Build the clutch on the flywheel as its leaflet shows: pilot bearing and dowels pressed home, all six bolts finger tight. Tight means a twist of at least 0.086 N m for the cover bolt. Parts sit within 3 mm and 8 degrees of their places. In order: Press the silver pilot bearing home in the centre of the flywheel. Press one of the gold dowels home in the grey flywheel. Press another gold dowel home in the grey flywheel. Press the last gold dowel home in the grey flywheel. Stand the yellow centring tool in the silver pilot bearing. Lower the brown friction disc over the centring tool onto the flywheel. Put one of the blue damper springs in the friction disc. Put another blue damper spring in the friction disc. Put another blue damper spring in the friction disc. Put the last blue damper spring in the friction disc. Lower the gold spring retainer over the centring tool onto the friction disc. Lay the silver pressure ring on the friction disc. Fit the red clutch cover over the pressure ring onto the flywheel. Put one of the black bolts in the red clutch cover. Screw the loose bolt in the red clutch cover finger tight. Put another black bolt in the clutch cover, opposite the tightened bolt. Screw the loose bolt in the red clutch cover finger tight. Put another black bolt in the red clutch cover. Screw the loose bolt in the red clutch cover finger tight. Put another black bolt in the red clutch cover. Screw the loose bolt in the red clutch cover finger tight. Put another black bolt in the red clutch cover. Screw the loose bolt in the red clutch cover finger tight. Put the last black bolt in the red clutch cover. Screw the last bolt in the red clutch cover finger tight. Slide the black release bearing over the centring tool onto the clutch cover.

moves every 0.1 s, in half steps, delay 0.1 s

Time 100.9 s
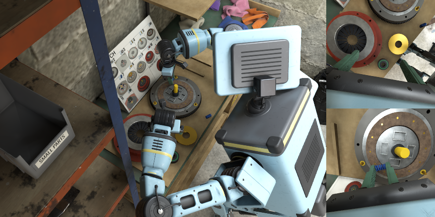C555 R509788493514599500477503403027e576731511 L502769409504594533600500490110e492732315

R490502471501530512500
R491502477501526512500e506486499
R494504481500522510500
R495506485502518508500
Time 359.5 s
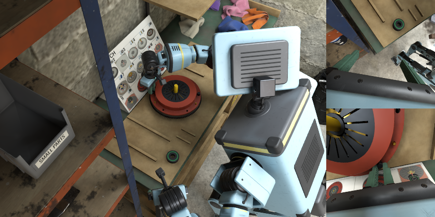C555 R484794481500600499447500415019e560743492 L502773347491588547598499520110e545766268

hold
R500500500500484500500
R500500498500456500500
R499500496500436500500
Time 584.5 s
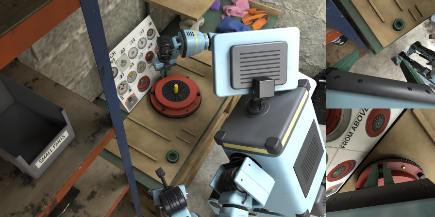C555 R500794506500600500595500532014e576746515 L502773347491588547598499520110e545767269

R504500499500560500500
R502500500500536500500
R500500498500514500514
R500500498500502500507
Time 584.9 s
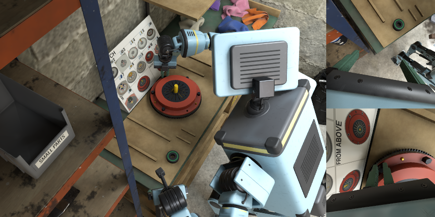C555 R500794506500600500600500497016e577746516 L502773347491588547598499520110e545767269

R500500500500494500500
R498500502500470500500
R496500501500446500500
R496500499500430500500
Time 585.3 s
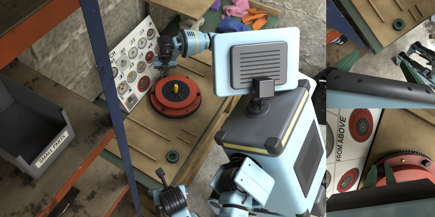C555 R500794506500600500599500511021e577746516 L502773347491588547598499520110e545767269

R496500499500426500500
R496500499500426500500
R498500498500426500500
R497500496500430500500
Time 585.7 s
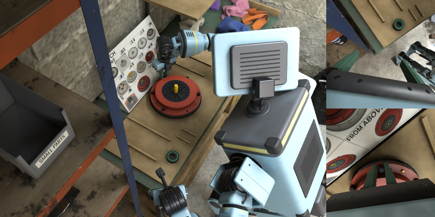C555 R499794506500600500579500561021e576747515 L502773347491588547598499520110e545767269

R497500496500440500500
R500500498502464500500
R500500500
R500500500500498500500
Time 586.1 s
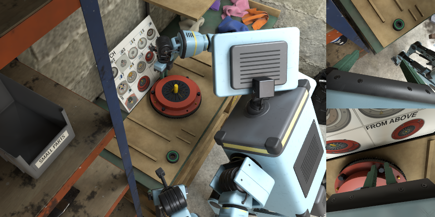C555 R499794505500600501553500585021e575747514 L502773347491588547598499520110e545767269

hold
hold
R500500500500500500479
hold
hold
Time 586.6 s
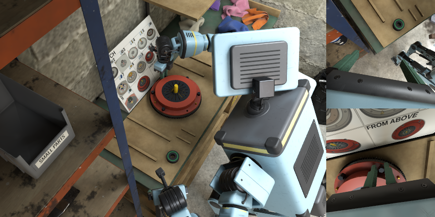C555 R499794505500600500553500585014e575747514 L502773347491588547598499520110e545767269

hold
R500500500500506500500
R500500502500530500500e502492500
R502500502500556500500
